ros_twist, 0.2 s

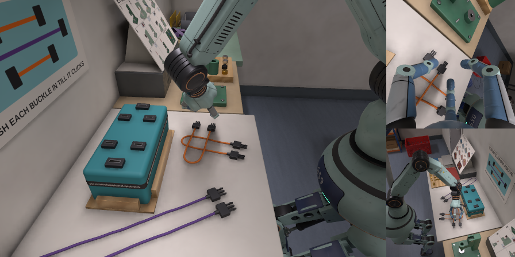R 382 -178 101, -18 -63 -75, -97 -3 26, 49, tips 0 -36 147, 27 15 147, -27 15 147. Base. Camera 374 465 499, 6 -79 -61, -100 -7 0

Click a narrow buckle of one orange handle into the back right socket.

twist: {linear: {x: 0.096, y: 0.036, z: -0.087}, angular: {x: -0.12, y: 0.22, z: 0.71}}
gripper: {position: 0.033}
thumb: {thumb_x: 0.000, thumb_y: 0.023, thumb_z: -0.005}
index: {index_x: -0.028, index_y: -0.016, index_z: -0.010}
middle: {middle_x: 0.028, middle_y: -0.017, middle_z: -0.010}
cmd_vel: {linear: {x: 0.000, y: 0.000}, angular: {z: 0.00}}
